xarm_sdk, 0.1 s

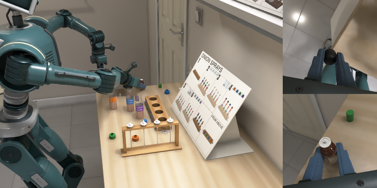R 540 212 875, 67 47 -57, 57 -82 0, 23. L 335 274 933, 0 0 -100, 27 -96 0, 21. Base. Camera 301 -1313 1575, 14 89 -44, 98 -17 -4
right.set_servo_cartesian([540.0, 212.0, 874.6, -179.7, -55.1, 34.7])
right.set_gripper_position(181)
left.set_servo_cartesian([334.5, 274.0, 933.1, -179.9, 0.0, 15.4])
left.set_gripper_position(159)
base.move(0.0, 0.0, 0.0)

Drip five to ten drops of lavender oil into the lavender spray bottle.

right.set_servo_cartesian([540.1, 212.0, 884.7, -178.8, -54.6, 33.9])
right.set_gripper_position(3)
left.set_servo_cartesian([334.5, 274.0, 933.2, -180.0, 0.0, 15.4])
left.set_gripper_position(2)
base.move(0.0, 0.2, 0.0)
